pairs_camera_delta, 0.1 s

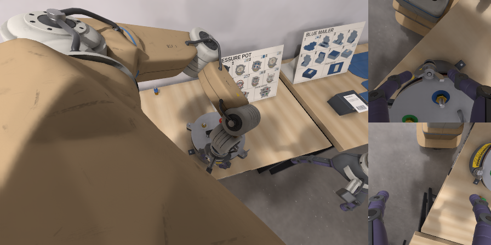R 369 163 434, 0 50 87, -57 -71 41, 126, tips 0 -74 146, 0 74 147. L 114 158 639, 0 50 87, -89 -39 23, 57, tips 0 37 146, 0 -36 146. Base. Head 55 60. Camera 806, 0 -50 -87

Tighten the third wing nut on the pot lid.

R: position x=+0 y=+0 z=+0 | L: position x=+1 y=+0 z=+2 rotation rx=-0.1 ry=-13.3 rz=-22.9 grip=+1 thumb thumb_x=+0 thumb_y=+1 thumb_z=+0 index index_x=+0 index_y=+0 index_z=+0
